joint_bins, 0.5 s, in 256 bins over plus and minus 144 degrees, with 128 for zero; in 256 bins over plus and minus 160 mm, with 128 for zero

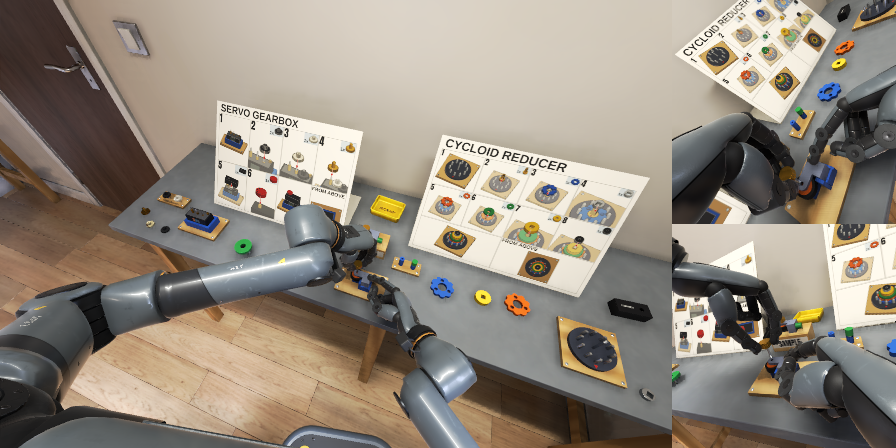R joints -22 22 -39 112 -5 -17 76, 419 -17 38, 20 80 -57, 98 -22 3, 0, tips 35 77 94, 30 111 120, 6 40 65, -13 38 59. L joints 30 43 -59 115 32 -54 24, 498 13 83, 3 -2 -100, -67 74 -3, 12, tips 16 -32 123, 25 -62 124, 6 -59 124, -14 -42 56. Torso joints 720. Base. Camera 125 11 671, 63 9 -77, 14 -99 0

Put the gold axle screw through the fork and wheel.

128 128 128 128 128 128 128 0 128 128 128 128 128 128 128 128 128 128 128 128 128 128 128 128 128 128 128 0 128 128 128 128 128 128 128 128 128 128 128 128 128 128 128 128
